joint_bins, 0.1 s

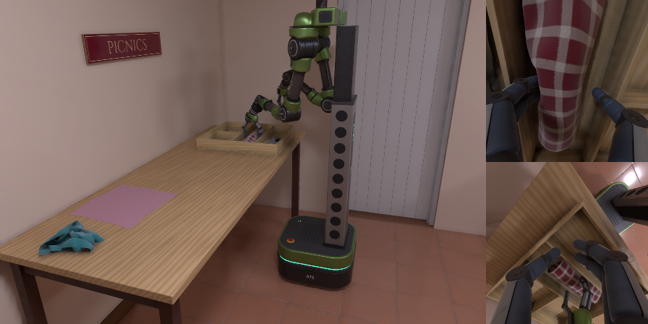R joints 18 -22 146 -12 -86 -164, 326 -327 203, 0 0 -100, -79 61 0, 19, tips 0 -19 146, 12 17 147, -12 18 147. L joints -45 13 85 -29 -69 -132, 482 -106 59, 1 0 -100, 100 0 1, 77, tips 0 48 146, 12 -47 146, -12 -47 147. Torso joints 708. Base. Camera -312 2136 726, 34 -88 -34, -94 -35 -3

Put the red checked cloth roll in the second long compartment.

128 128 128 128 128 128 39 128 128 128 128 128 128 128 128 128 128 128 132 129 124 125 155 128 128 128 128 128 128 128 128 128 128 128 128 128
